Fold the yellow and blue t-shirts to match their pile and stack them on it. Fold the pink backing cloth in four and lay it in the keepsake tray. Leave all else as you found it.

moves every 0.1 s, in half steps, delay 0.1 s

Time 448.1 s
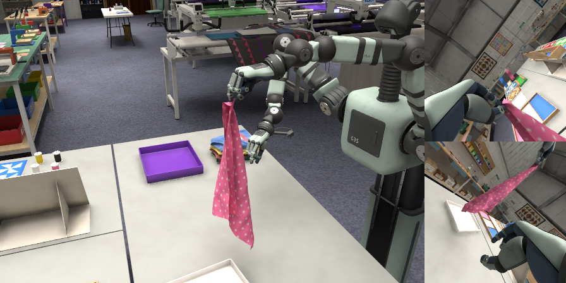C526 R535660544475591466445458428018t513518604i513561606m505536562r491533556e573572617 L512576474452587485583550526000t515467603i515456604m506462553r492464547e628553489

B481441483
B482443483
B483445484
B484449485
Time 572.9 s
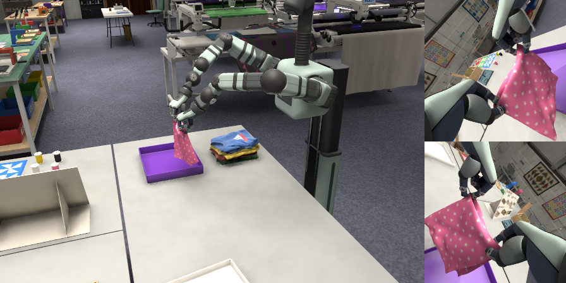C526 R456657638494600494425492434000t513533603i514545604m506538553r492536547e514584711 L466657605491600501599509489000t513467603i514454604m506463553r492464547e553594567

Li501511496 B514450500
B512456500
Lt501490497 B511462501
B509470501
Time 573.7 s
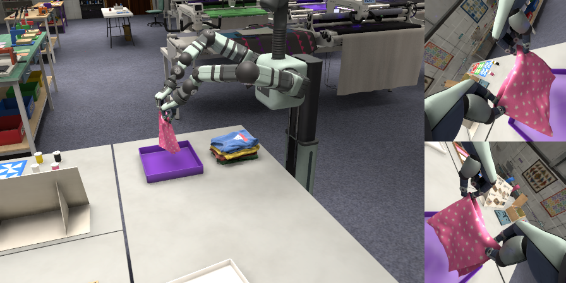C526 R437657666494600494425492434000t513533603i514545604m506538553r492536547e496584739 L448657633491600501599509489000t513467603i514454605m506463553r492464547e535594595

hold
hold
hold
hold
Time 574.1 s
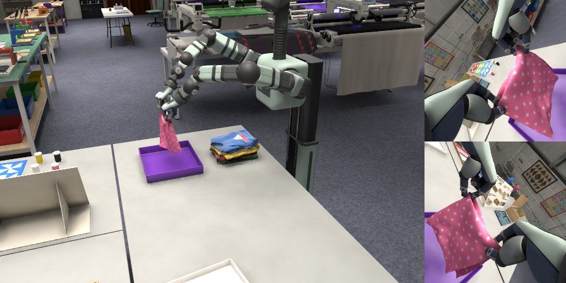C526 R438657665494600495425492434000t513533603i514545604m506538553r492536547e496584739 L449657632491600501599509489000t513467603i514454605m506463553r492464547e535594596

hold
hold
hold
hold
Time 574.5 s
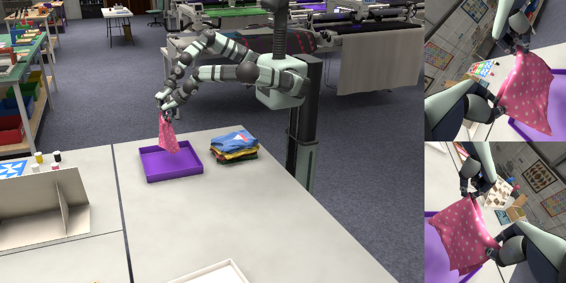C526 R438657666494600494425492434000t513533603i514545604m506538553r492536547e496584739 L448657633491600501599509489000t513467603i514454605m506463553r492464547e535594596

hold
hold
hold
hold
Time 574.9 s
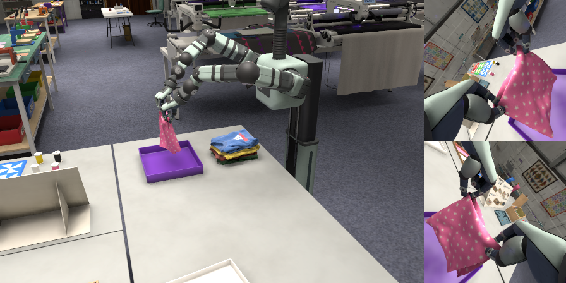C526 R438657665494600494425492434000t513533603i514545604m506538553r492536547e496584739 L448657633491600501599509489000t513467603i514454605m506463553r492464547e535594596

hold
hold
hold
hold
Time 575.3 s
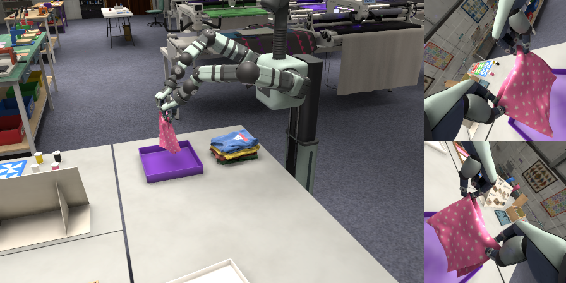C526 R438657665494600494425492434000t513533603i514545604m506538553r492536547e496584739 L448657633491600501599509489000t513467603i514454605m506463553r492464547e535594596

hold
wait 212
R500500500 L500500500
R490504497498500506500 L490502499498500506500
R480508496499500510500 L480508496495500509500
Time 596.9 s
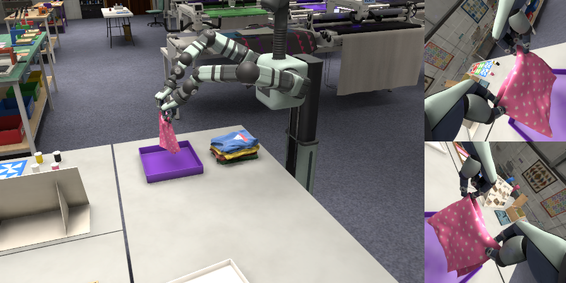C526 R437657665494600494425491434000t513533603i514545604m506538553r492536547e496584739 L448657633491600501599509489000t513467604i514455605m506463553r492464547e535594596

R475512494498500512500 L475510494495500511500
R473514492498500512500 L473512494495500511500
R475516492498502512500 L473514492495500511500
R475516492498502514500 L476516490495502511500
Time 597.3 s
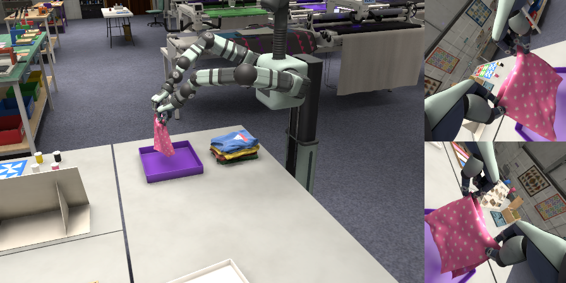C526 R431660663485599493426484434000t513533603i514545604m506538553r492536547e494587737 L441660631483599497598516489000t513467604i514455605m506463553r492464547e533596597

R475520492498500514500 L478516491495502511500
R475520492498500512500 L477520493495500511500
R475522494498500512500 L476524495494500513500
R475524494496500513500 L475524494496500513500
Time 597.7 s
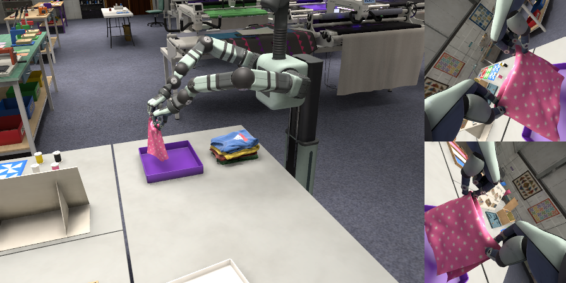C526 R425665662476597492428477435000t513533603i514545604m506538553r492536547e492592734 L435664629475597493596524487000t513467604i514455605m506463553r492464547e531600599

R475528494495500515500 L475526492496500513500
R477530493496500513500 L475530492496500513500
R477532493496500513500 L477532493495500515500
R479530494496500513500 L480532492496500513500
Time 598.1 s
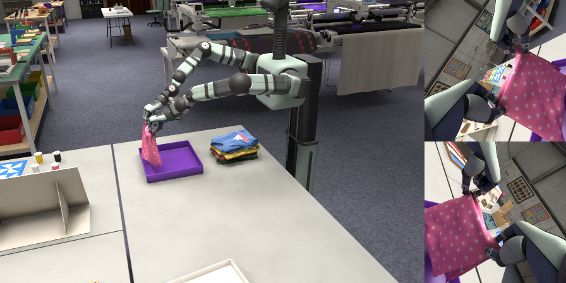C526 R418671660466594489431468436000t513533603i514545604m506538553r492536547e490598731 L429671627466593490594532486000t513467604i514455605m506463553r492464547e528606600

R489518495 L489518495498500508500
R498504499 L498504499
R503498503499500502500
hold
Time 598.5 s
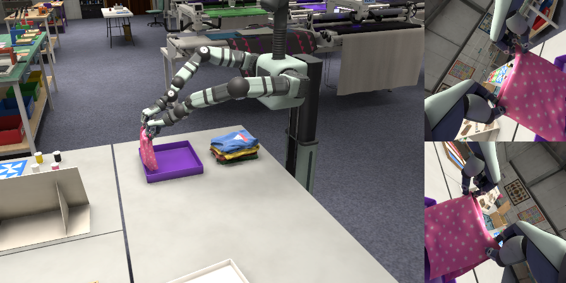C526 R416675659462592488432463436000t513533603i514545604m506538553r492536547e489603729 L426674626462592488592537486000t513467604i514455605m506463553r492464547e527610601

hold
hold
hold
hold
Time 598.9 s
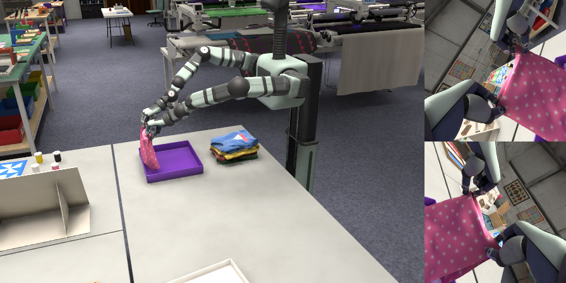C526 R416675659462591488432463436000t513533603i514545604m506538553r492536547e489603729 L426674626461592488592537486000t513467604i514455605m506463553r492464547e527610601

hold
hold
hold
hold
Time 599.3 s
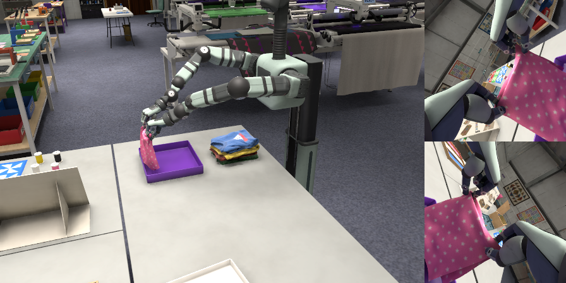C526 R416675659462591488432463436000t513533603i514545604m506538553r492536547e489603729 L426674626461592488592537486000t513467604i514455605m506463553r492464547e527610601

hold
hold
hold
hold
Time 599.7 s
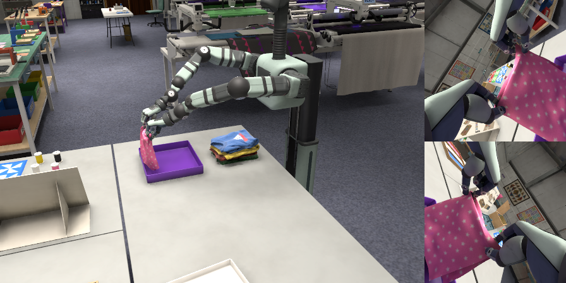C526 R416675659462591488432463436000t513533603i514545604m506538553r492536547e489603729 L426674626461592488592537486000t513467604i514455605m506463553r492464547e527610601

hold
hold
hold
hold
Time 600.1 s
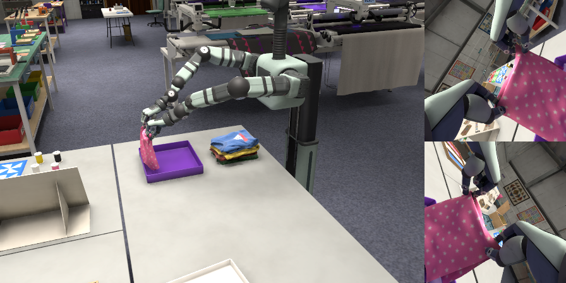C526 R416675659462591488432463436000t513533603i514545604m506538553r492536547e489603729 L426674626461592488592537486000t513467604i514455605m506463553r492464547e527610601

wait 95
Rt501508497
hold
hold
hold
hold
hold
hold
hold
hold
hold
hold
hold
hold
hold
hold
hold
hold
hold
hold
hold
hold
hold
hold
hold
hold
hold
hold
hold
hold
hold
hold
hold
hold
hold
hold
hold
hold
hold
hold
hold
hold
hold
hold
hold
hold
hold
hold
hold
hold
hold
hold
hold
hold
hold
hold
hold
hold
hold
hold
hold
hold
hold
hold
hold
hold
hold
hold
hold
hold
hold
hold
hold
hold
hold
hold
hold
hold
hold
hold
hold
hold
hold
hold
hold
hold
hold
hold
hold
hold
hold
hold
R496506499 L496504499
R490512497 L489512496
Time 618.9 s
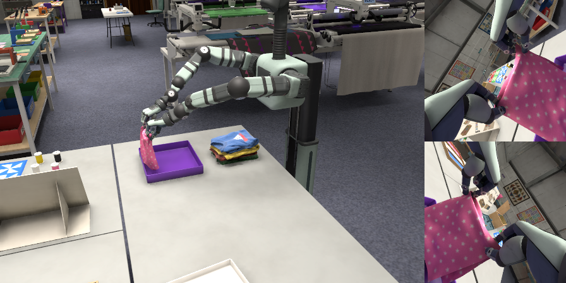C526 R415675659461591488432463436000t513533603i514546604m506538553r492536547e489603729 L426674626461591488592537486000t513467604i514455604m506463553r492464547e527610601

R490514497 L490516497
R496512499 L496516499
R504512501 L504514501
R511512504 L511512504
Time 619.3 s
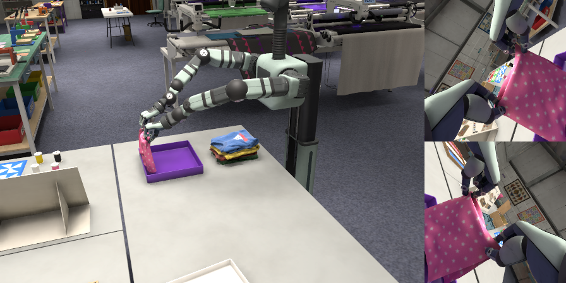C526 R413678658462592488432463436000t513533603i514546604m506538553r492536547e488606727 L424678626462592488592537486000t513467604i514455604m506463553r492464547e525613603

R517510505 L518510503
R519510506 L519510506e502512492
R525508508 L524508505
R531506509501500498500 L532508506501500498500
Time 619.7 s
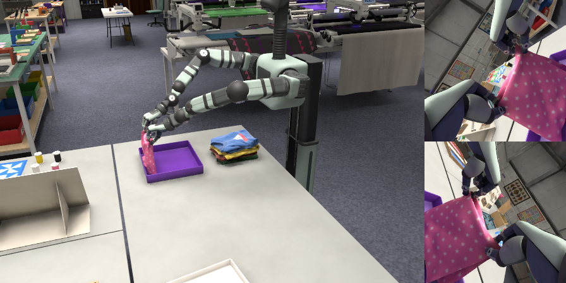C526 R417681659461591488432463436000t513533603i514545604m506538553r492536547e488607728 L427681627461592488592537486000t513467604i514455604m506463553r492464547e526614602

R533504510e498500514 L535504509
R534504511501500498500 L537506509501500498500
R533506508501500496500 L534506511501500498500
R529508509501500496500 L529506509501500496500
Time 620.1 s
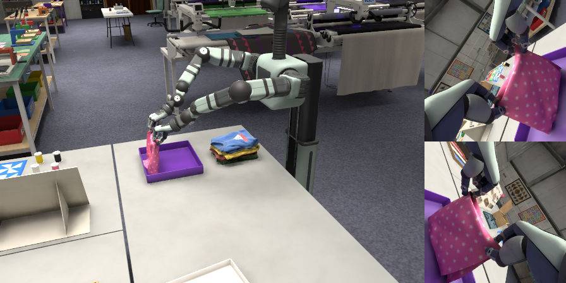C526 R423682661463592488432464436000t513533603i514546604m506538553r492536547e488605732 L434682629463592489592536486000t513467604i514455604m506463553r492464547e528613598

R525510508501500496500 L525506506501500496500
R523508507 L525508508501500496500
R521510506501500498500 L523510507
R521510506501500496500 L523512507501500498500
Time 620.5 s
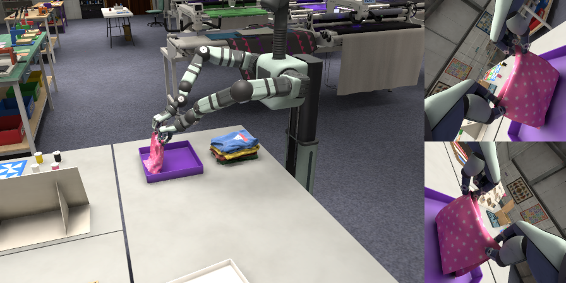C526 R429685663465593489431466436000t513533603i514546604m506538553r492536547e488604734 L439684631465593489593533486000t513467604i514455604m506463553r492464547e530612596

R524512505501500496500 L523514507501500496500
R524514505501500496500 L521514506501500496500
R523516507502500494500 L521516506501500496500
R520516508 L521516506502500494500e501514496
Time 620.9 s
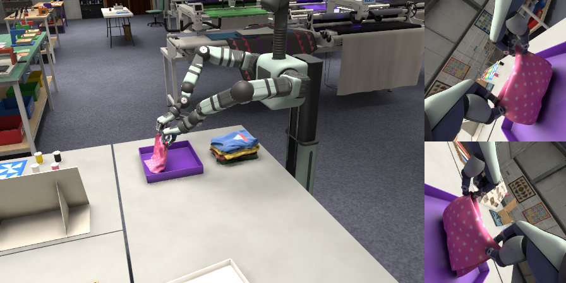C526 R433688664468594490430469436000t513533603i514545604m506538553r492536547e488604735 L444688632467594490594531487000t513467604i514455604m506463553r492464547e530613595

R520520508501500496500 L521518506502500494500
R519520508501500496500 L520518504501500496500
R513510504 L512510502
hold
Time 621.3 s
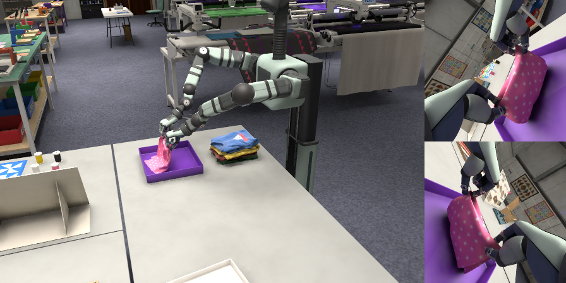C526 R437692665471595491429472436000t513533603i514546604m506538553r492536547e488605736 L448692633470595491595528487000t513468604i514455604m506463553r492464547e531615594

R502500501
hold
hold
hold
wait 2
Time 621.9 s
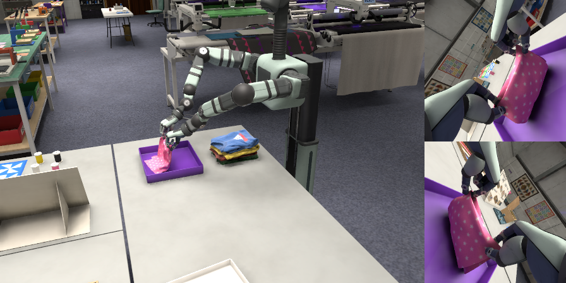C526 R437693665471595491429472436000t513533603i514546604m506538553r492536547e488606735 L448692633471595491595528487000t513468604i514455604m506463553r492464547e531615594

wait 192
R511510504501500498500 L510510503501500498500
R519522506501500496500 L517524505501500496500
R520528508501500496500 L523530507501500496500
R521528506501500496500 L521528506501500496500
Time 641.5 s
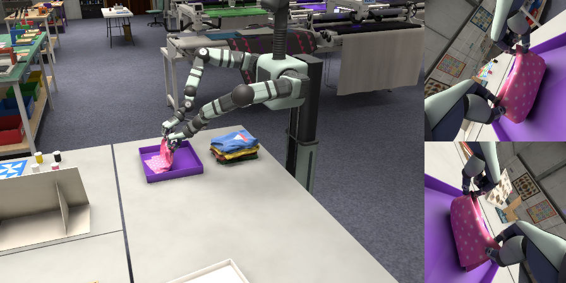C526 R439696666473596491428474435000t513533603i514546604m506538553r492536547e488607735 L450695634472596492596527487000t513468604i514455604m506463553r492464547e531616594

R521528506502500494500 L522526505501500496500
R521526506 L521526506501500496500
R521524506501500496500e498518501 L519526506501500496500
R521526506501500496500e498520501 L519526506501500496500
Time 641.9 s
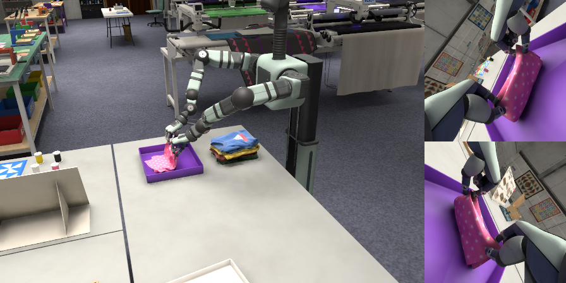C526 R444702667476597492428476435000t513533603i514546604m506538553r492536547e487609735 L454702635475597493596524487000t513468604i514455604m506463553r492464547e530619594

R519526506502500494500e498518499 L519526506502500494500
R519526506502500494500 L521526506502500494500
R519526506502500494500 L521526506502500494500
R519526506502500494500 L521526506502500494500
